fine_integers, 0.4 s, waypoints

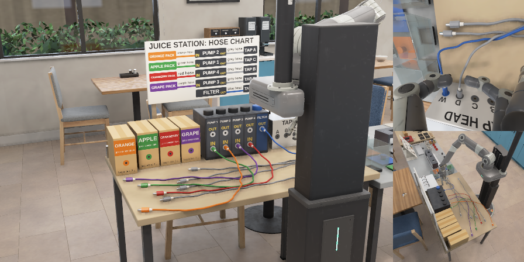R 533 -346 913, 7 -23 -97, 1 97 -23, 22, tips 0 -24 158, 30 124 157, 0 22 160, -30 124 157. Base. Camera -1181 764 1508, 92 -28 -29, -30 -96 -2
53301,-34644,91303,-6,30521,-3499,2215,0,-2394,15819,3034,12422,15730,0,2150,16002,-3034,12399,15738,0,0,0

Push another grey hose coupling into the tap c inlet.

50039,-35619,91106,6490,30048,-2258,2181,0,-2453,15820,3034,12468,15684,0,2137,16010,-3034,12429,15711,0,0,1
